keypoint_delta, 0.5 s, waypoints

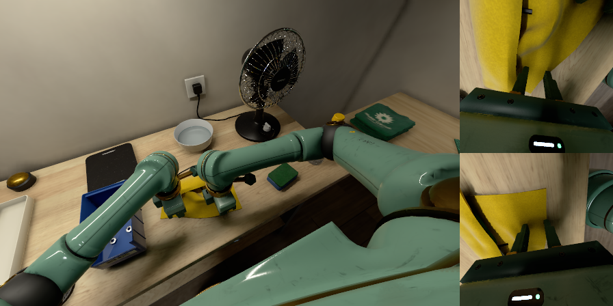R -28 535 231, 0 100 0, 43 0 -90, 30. L -159 534 223, 0 100 0, 43 0 -90, 31. Base. Head -25 50. Camera 555, 0 77 64, 100 0 0

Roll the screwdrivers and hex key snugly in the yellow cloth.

R500507501 L500508501 B500500500
